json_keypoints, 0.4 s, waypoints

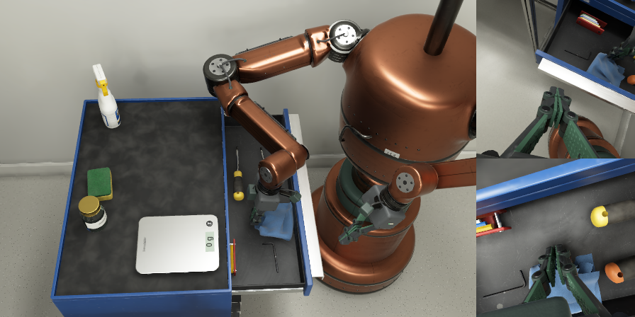R 572 -147 23, 11 -11 -99, -70 -71 0, 4. L 515 116 164, 36 -25 -90, -57 -82 0, 0. Camera 1183 295 1369, -45 -38 -81, -67 74 2
{"right": {"points": [558.1, -133.4, 141.4, 580.3, -138.3, 23.0, 563.3, -155.5, 23.0]}, "left": {"points": [471.7, 145.3, 271.5, 509.2, 107.3, 163.5, 520.6, 123.8, 163.5]}}

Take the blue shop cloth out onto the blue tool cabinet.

{"right": {"points": [556.5, -131.4, 149.1, 579.1, -135.8, 30.7, 561.0, -154.1, 30.7]}, "left": {"points": [472.4, 145.2, 271.2, 509.7, 107.3, 163.2, 521.1, 123.7, 163.2]}}
